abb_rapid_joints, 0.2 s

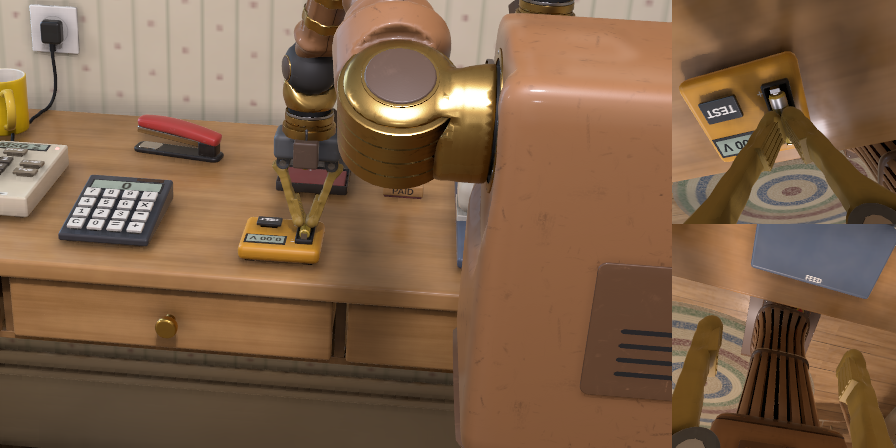R joints 112 0 79 83 112 82 -100, 422 78 234, 0 0 -100, 0 -100 0, 100. L joints 123 8 -13 93 13 -30 -25, 480 357 54, -1 0 -100, 1 -100 0, 0. Torso joints 355. Camera -889 230 690, 90 6 -43, 8 -100 4
T_ROB_R: MoveAbsJ [111.8,-0.3,78.9,82.8,112.3,82.3,-100.5], vmax, fine, tool0;
T_ROB_R: g_MoveTo 100.0;
T_ROB_L: MoveAbsJ [123.0,7.9,-12.9,93.1,13.4,-30.2,-24.8], vmax, fine, tool0;
T_ROB_L: g_MoveTo 0.0;
Set_torso [354.9];

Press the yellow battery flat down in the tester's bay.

T_ROB_R: MoveAbsJ [111.7,-0.5,78.9,82.4,112.4,82.4,-100.7], vmax, fine, tool0;
T_ROB_L: MoveAbsJ [122.1,8.1,-12.7,92.6,13.5,-30.0,-24.8], vmax, fine, tool0;
